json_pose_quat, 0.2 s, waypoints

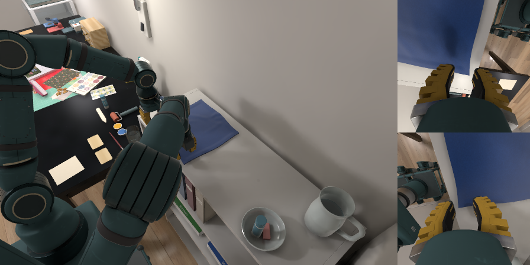R 500 85 43, 5 0 -100, 100 -2 5, 35. L 504 281 44, 5 0 -100, -100 1 -5, 35. Camera 250 -358 689, 39 55 -74, 80 -60 -2
{"right": {"position": [0.500, 0.085, 0.043], "rotation": [0.019, 0.714, 0.700, 0.016], "gripper": 0.035}, "left": {"position": [0.504, 0.281, 0.044], "rotation": [0.017, -0.702, 0.712, -0.018], "gripper": 0.035}}

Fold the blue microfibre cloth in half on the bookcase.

{"right": {"position": [0.500, 0.086, 0.020], "rotation": [0.020, 0.716, 0.698, 0.017], "gripper": 0.034}, "left": {"position": [0.505, 0.282, 0.020], "gripper": 0.034}}
